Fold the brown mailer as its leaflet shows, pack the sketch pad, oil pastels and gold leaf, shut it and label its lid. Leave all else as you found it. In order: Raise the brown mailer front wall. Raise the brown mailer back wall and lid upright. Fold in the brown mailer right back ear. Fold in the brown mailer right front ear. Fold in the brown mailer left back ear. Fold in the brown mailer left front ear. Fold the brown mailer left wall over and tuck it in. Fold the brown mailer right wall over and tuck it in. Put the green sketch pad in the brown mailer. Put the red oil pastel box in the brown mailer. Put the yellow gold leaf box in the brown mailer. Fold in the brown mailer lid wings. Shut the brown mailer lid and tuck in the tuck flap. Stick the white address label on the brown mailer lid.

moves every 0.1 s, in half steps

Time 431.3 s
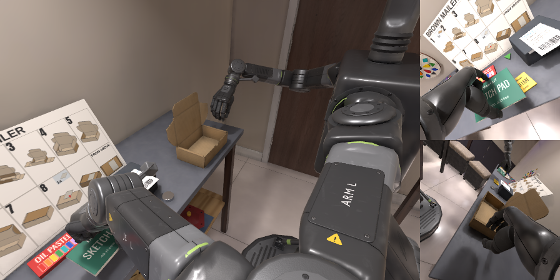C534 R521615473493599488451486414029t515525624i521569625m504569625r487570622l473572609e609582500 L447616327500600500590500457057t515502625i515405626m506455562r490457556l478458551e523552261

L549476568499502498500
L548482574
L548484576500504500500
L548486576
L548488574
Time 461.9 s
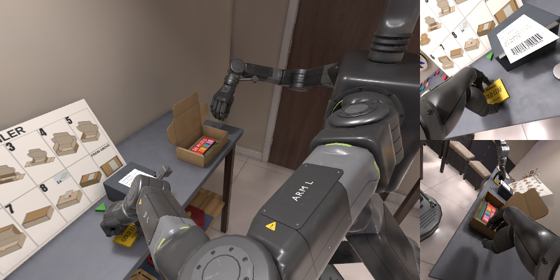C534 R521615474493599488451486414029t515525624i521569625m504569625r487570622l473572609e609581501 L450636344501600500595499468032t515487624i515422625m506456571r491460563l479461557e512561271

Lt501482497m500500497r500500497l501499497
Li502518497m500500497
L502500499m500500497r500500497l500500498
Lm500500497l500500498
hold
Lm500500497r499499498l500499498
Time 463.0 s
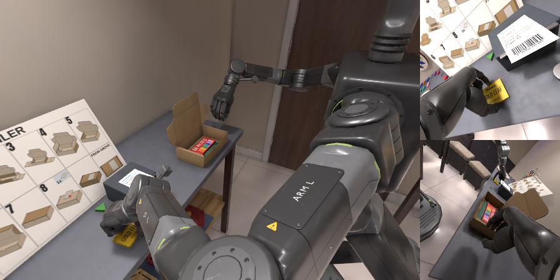C534 R521615474493599488451486414029t515525624i521569625m504569625r487570622l473572609e609581501 L450635343501600500595499468033t515486624i515423625m506455563r490458556l478458551e512561271

L503472500
L507468500
L510468497
L511470495
L511472495
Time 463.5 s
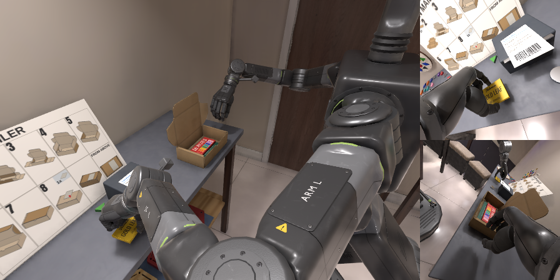C534 R521615474493599488451486414029t515525624i521569625m504569625r487570622l473572609e609581501 L452629343501600500595499468033t515486624i515423625m506455563r490457556l478458551e514558269

L509476496
L506480498
hold
hold
L502498499
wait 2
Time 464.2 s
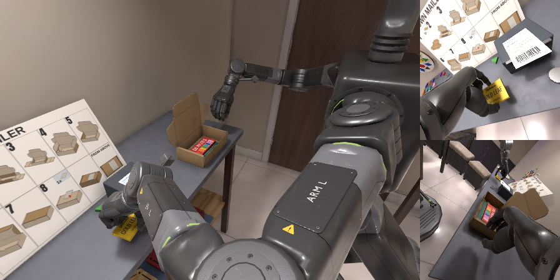C534 R521615474493599488451486414029t515525624i521569625m504569625r487570622l473572609e609581501 L452626342501600500595499468033t515486624i515423625m506455563r490457556l478458551e515557268

L510484500
L518468502500502500500
L531446505500504500500
L538438512500506500500
L543448533498508501500
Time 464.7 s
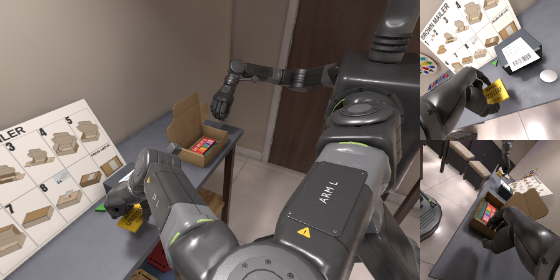C534 R521615474493599488451486414029t515525624i521569625m504569625r487570622l473572609e609581501 L458617343501600500594500465033t515486624i515423625m506455563r490457556l478458551e517555266

L547466555e482496516
L546478570500506500500
L541480574500506500500
L538486576500506500500
L536492580500506500500
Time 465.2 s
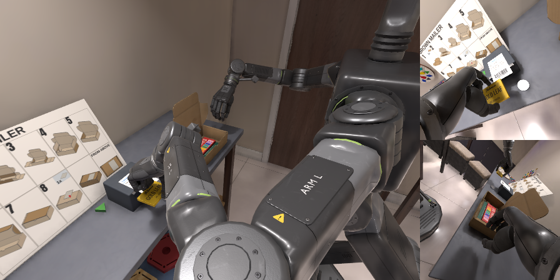C534 R521615474493599488451486414029t515525624i521569625m504569625r487570622l473572609e609581501 L467612360500600500592500461033t515486624i515423625m506455563r490457556l478458551e511556272

L535496583502506499500
L535498583502506499500e451514562
L537498582500506500500
L536500580498506501500
L536498580500506500500
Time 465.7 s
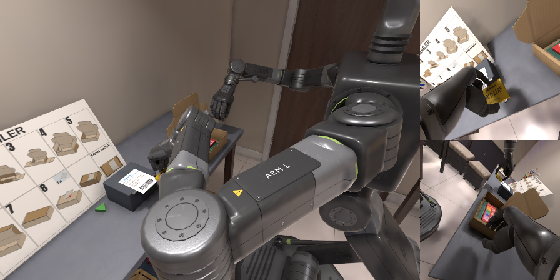C534 R521615474493599488451486414029t515525624i521569625m504569625r487570622l473572609e609582501 L475612379500600500590500456033t515486624i515423625m506455563r490457556l478458551e500560287

L533498580500506500500t502482498
L532496578500506500500
L533496580500506500500
L534498581e475510585
L534502581
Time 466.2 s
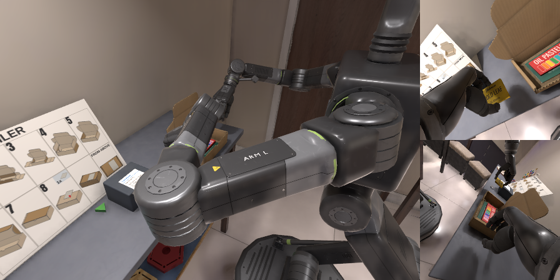C534 R521615474493599488451486414029t515525624i521569625m504569625r487570622l473572609e609581501 L483612398501600500588499453033t516486625i515423625m506455563r490457556l478458551e492564306

L533504583
L531508581
L529506580e491510590
L529504580
L527504582
